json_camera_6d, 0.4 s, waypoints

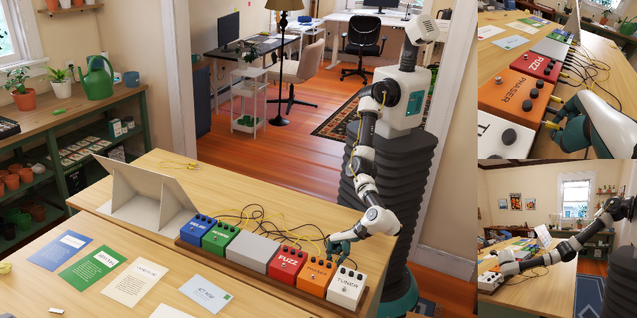R 336 363 1431, -17 97 18, -82 -24 51, 0, tips 13 36 123, 16 58 125, 6 44 66, -10 40 59, -21 40 53. Base. Camera 1051, 0 -88 -48
{"arm": {"position": [0.336, 0.363, 1.431], "rotation": [-0.540, 0.064, -0.839, -0.824, -0.242, 0.512], "gripper": 0.000, "thumb": [0.013, 0.036, 0.123], "index": [0.016, 0.058, 0.125], "middle": [0.006, 0.044, 0.066], "ring": [-0.010, 0.040, 0.059], "little": [-0.021, 0.040, 0.053]}, "base": [0.000, 0.000, 0.000]}

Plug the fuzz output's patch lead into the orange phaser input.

{"arm": {"position": [0.331, 0.366, 1.423], "rotation": [-0.534, 0.054, -0.844, -0.828, -0.236, 0.509], "gripper": 0.000, "thumb": [0.019, 0.068, 0.108], "index": [0.023, 0.025, 0.107], "middle": [0.006, 0.045, 0.063], "ring": [-0.010, 0.041, 0.057], "little": [-0.021, 0.041, 0.051]}, "base": [0.000, 0.000, 0.000]}
